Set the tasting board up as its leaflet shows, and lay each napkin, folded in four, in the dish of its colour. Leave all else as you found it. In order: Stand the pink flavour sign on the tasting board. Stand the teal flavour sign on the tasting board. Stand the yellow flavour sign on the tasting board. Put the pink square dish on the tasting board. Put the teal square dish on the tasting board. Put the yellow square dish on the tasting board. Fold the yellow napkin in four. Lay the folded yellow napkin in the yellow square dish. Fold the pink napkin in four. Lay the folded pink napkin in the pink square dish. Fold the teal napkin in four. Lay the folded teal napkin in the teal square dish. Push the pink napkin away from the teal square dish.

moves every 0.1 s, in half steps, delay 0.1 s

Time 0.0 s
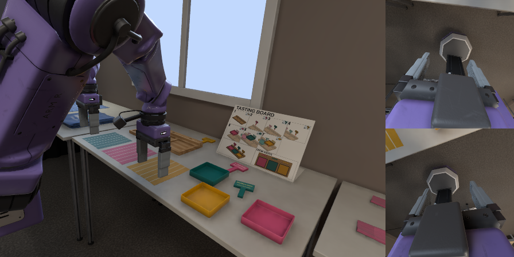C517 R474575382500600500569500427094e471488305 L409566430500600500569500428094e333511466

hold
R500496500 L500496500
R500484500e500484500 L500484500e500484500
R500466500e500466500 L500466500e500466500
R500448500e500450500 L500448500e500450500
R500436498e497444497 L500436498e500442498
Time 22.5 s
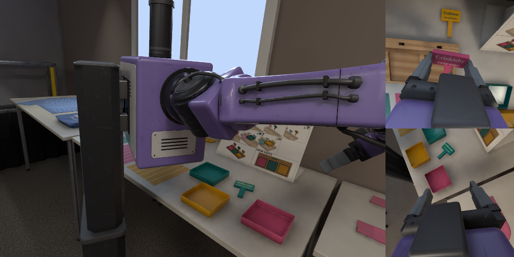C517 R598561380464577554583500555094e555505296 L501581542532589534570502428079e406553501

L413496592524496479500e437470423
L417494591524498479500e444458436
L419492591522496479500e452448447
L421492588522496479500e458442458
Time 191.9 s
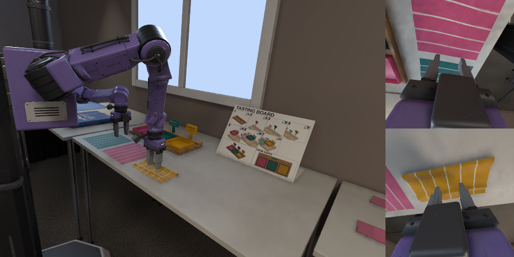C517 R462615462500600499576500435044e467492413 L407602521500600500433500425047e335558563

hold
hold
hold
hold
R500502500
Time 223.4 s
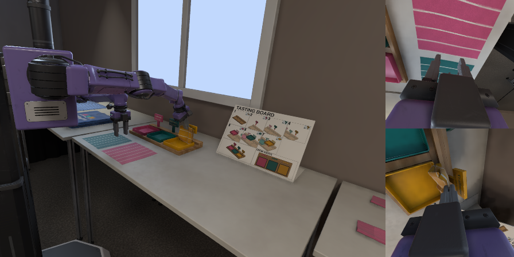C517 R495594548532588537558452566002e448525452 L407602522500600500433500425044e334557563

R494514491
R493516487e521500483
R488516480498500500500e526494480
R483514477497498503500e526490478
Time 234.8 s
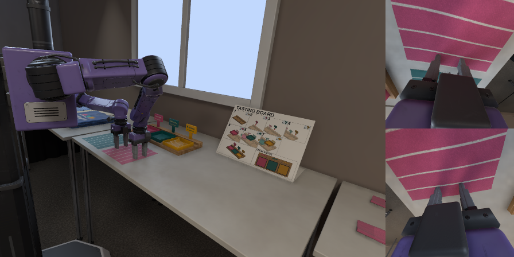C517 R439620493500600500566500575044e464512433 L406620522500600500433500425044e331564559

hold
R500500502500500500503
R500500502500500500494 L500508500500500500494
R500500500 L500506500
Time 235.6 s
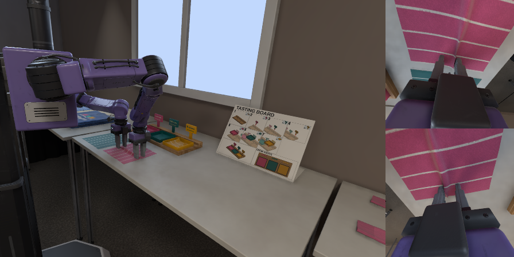C517 R439620494500600500566500575028e464512434 L407620522500600500433500426028e332564559

R500500500500500500494
L500506502
R500500500
R500500500500500500490 L500506502500498500493
R500500500500500500490
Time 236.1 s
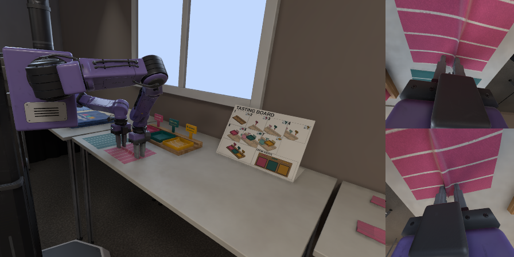C517 R438620494500600500566500575022e464512434 L407620522500600500433500426021e332564559

R500500500500500500494 L498504500
hold
R500500500500500500494 L498504500498500500494
hold
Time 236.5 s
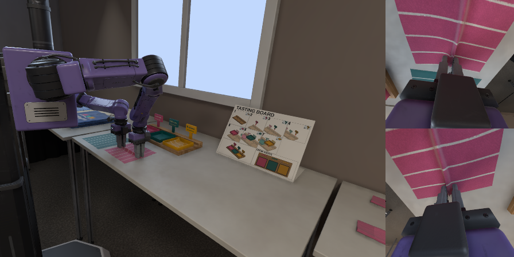C517 R438619493500600500566500575014e464511434 L407620522500600500434500425014e332564559

L498504502
L498504502500500500500
R500500500498500500495 L498504502500500500495
L500504500
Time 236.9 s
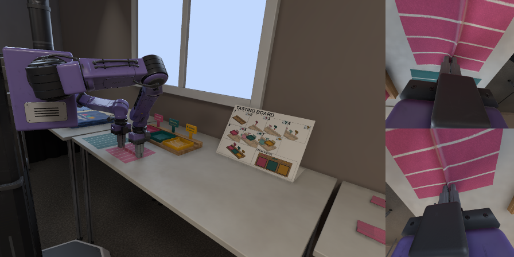C517 R438619493500600501566499575007e464511434 L406620522500600500434499425006e331564559

hold
R502500502500500500500
hold
R502500500
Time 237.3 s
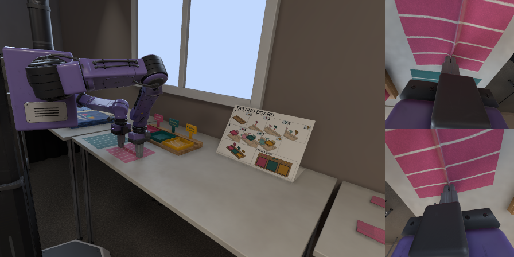C517 R438619493500600500566500575002e463511434 L406620522500600500434500425002e331564559

hold
R500500500
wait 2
R502498502500500500514
R502494502498500502506
R502490502498500502512
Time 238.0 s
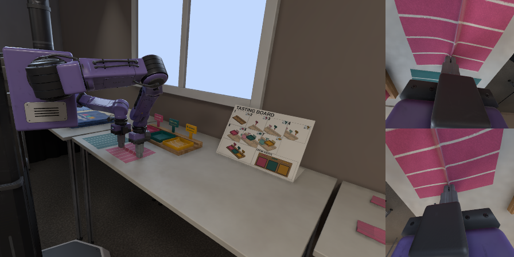C517 R438619493500600500566500575002e464511434 L406620522500600500434500425002e331564559

R505492503
R505494505498500500509
R508498507
R506500507500500500503
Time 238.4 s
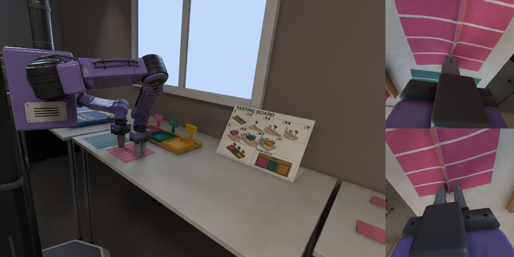C517 R439618494499600499566501575023e464511433 L407620522500600500434500425002e331564559

R505500505
R503500505
R503500503
hold
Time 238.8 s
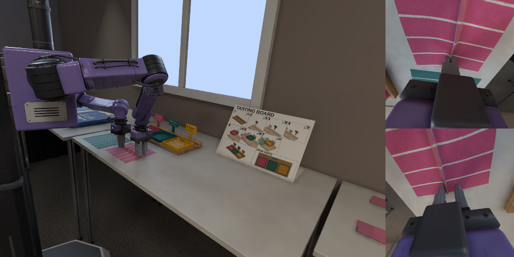C517 R440618495499600499566501575026e464511434 L407620522500600500434500425002e331564559

hold
R500502500
R500504500e503510497
R500508500
R500508502
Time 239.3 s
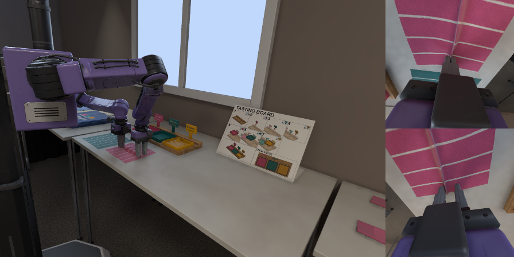C517 R440618495499600499566501575026e464512434 L407620522500600500434500425002e331564559

R500510502
R498510502
R498508502
R498506502
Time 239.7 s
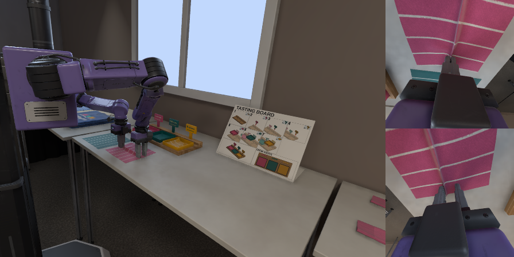C517 R440620495499600499566501575026e464513434 L406620522500600500434500425002e331563559

hold
hold
hold
R500506500498500502497
R498506498
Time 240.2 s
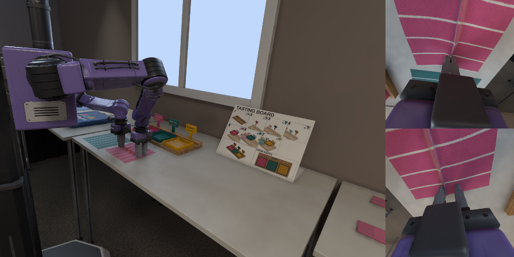C517 R440620496500600499566501575026e464513434 L406620522500600500434500425002e331563559

hold
hold
R500506498500500500497
R499506496
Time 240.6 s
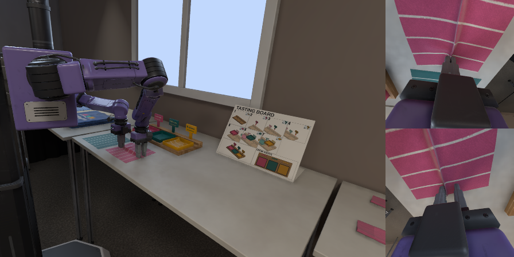C517 R440620496499600499566501575023e464513434 L406620522500600500434500425002e331563559

R499506494498500500494
R496506493498500502500
R496506493498500502496 L498504500500500500500
R494506493
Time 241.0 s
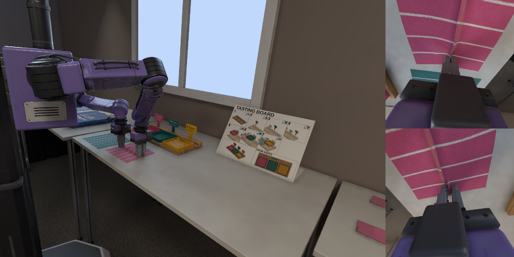C517 R440620495500600499566501575014e464513434 L406620522500600500434500425002e331563559

R494506493498500500497
R494506493
R494506493498500502495
R494506493 L500504500
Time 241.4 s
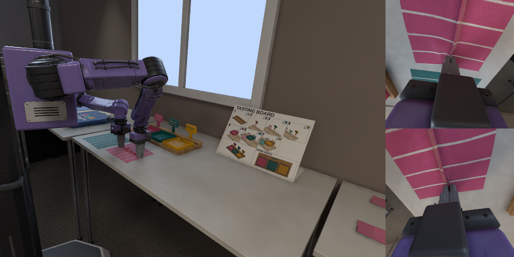C517 R439620494500600499566501575006e464513434 L406620522500600500434500425002e331563559

R494506493
hold
R497506497500500500500
hold
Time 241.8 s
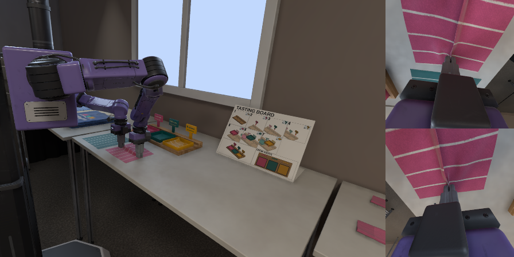C517 R438620494499600499566501575002e464512434 L406620522500600500434500425002e331563559

hold
hold
R500500498 L500498500
R500492498 L498490500
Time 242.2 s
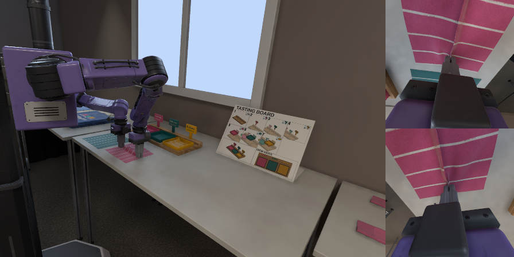C517 R438620494499600499566501575002e464512434 L406620522500600500434500425002e331563559

R502478500500500500500 L498478502
R503464503 L497464505
R505454503502500498500 L499456504
R503452503e503472485 L501454504
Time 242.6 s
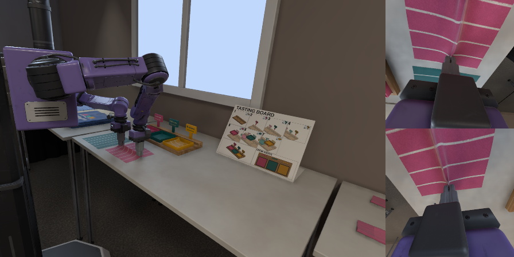C517 R438616494499600499566501575002e464510433 L406616522500600500434500425002e331562560

R503448503e504472483 L503452503
R502448502 L503452503
R505448503 L505450505
R505450505 L505452505
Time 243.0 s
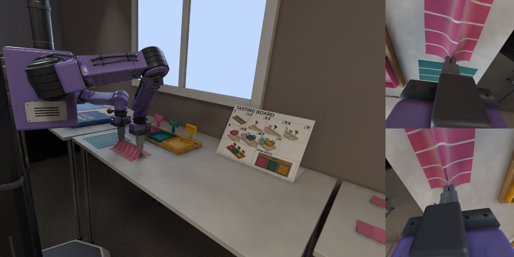C517 R439607494500600500566500575002e464505431 L407608523500600500434500425002e332559562

R510452510 L508452510
R513454514 L514456516
R521462520 L521464522
R526470527 L528472527
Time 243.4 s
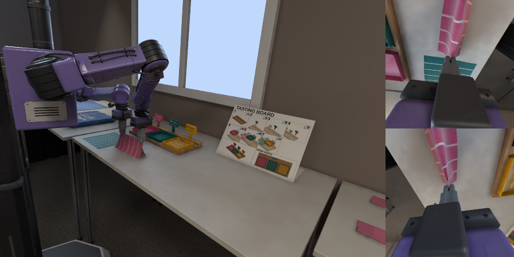C517 R441599496500600500566500575002e464500429 L408600525500600500434500425002e335556564

R529480533e499508504 L529480531
R530488535 L527486531
R524492528 L520490528
R517494523 L515492521
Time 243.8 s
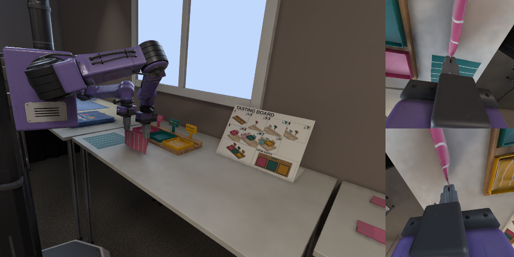C517 R446595501500600500566500575002e463500430 L413596530500600500434500425002e338554566

L508496510
L503498503
hold
hold
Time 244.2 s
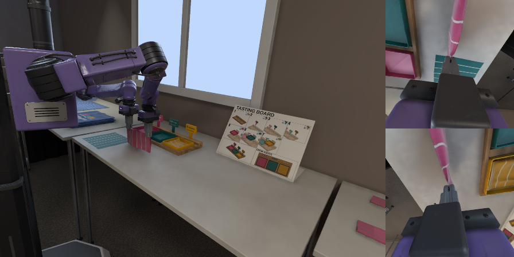C517 R447595503500600500566500575002e463501431 L415595532500600500434500425002e339553566

hold
hold
hold
hold
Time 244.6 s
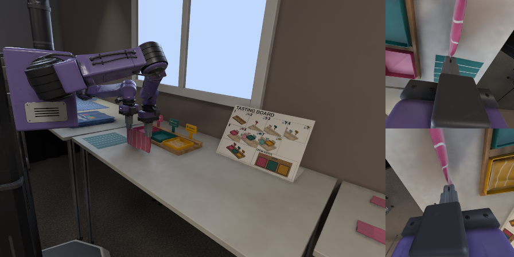C517 R447595503500600500566500575002e463501431 L415595532500600500434500425002e339553566

hold
hold
hold
hold
